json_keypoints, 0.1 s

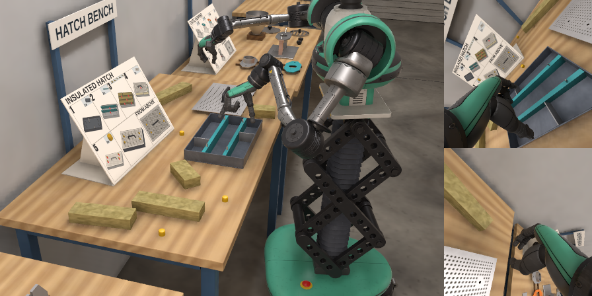R 492 -477 138, -14 -35 -93, 85 -52 7, 26, tips 15 26 124, 24 67 125, 7 67 125, -10 40 66, -21 39 59. L 373 40 108, 6 23 -97, -97 26 0, 71, tips 15 12 123, 15 -104 124, 6 -43 77, -10 -40 66, -22 -39 59. Base. Camera 385 1581 831, 2 -88 -48, -100 -3 1
{"right": {"points": [509.0, -435.0, 248.9, 472.8, -465.0, 136.2, 511.6, -488.8, 139.3], "thumb": [14.7, 26.4, 124.4], "index": [23.6, 66.7, 125.1], "middle": [6.6, 67.4, 125.4], "ring": [-9.9, 40.3, 66.3], "little": [-21.1, 39.2, 59.4]}, "left": {"points": [365.4, 12.5, 224.4, 328.8, 51.4, 107.8, 416.5, 28.2, 107.9], "thumb": [14.9, 12.0, 122.8], "index": [15.5, -104.4, 124.2], "middle": [6.0, -43.0, 77.1], "ring": [-9.9, -40.4, 66.1], "little": [-21.6, -38.9, 59.4]}, "base": [0.0, 0.0, 0.000]}

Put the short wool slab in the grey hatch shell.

{"right": {"points": [509.1, -434.9, 248.9, 473.0, -465.0, 136.1, 511.6, -488.7, 139.2], "thumb": [14.8, 26.4, 124.4], "index": [23.5, 66.8, 125.1], "middle": [6.6, 67.5, 125.3], "ring": [-10.0, 40.3, 66.4], "little": [-21.5, 39.1, 58.7]}, "left": {"points": [365.6, 13.1, 224.3, 330.0, 51.8, 107.6, 415.9, 29.1, 107.7], "thumb": [15.1, 8.2, 123.8], "index": [15.3, -104.0, 124.4], "middle": [5.8, -42.6, 75.4], "ring": [-9.9, -40.5, 66.2], "little": [-21.4, -38.9, 59.4]}}
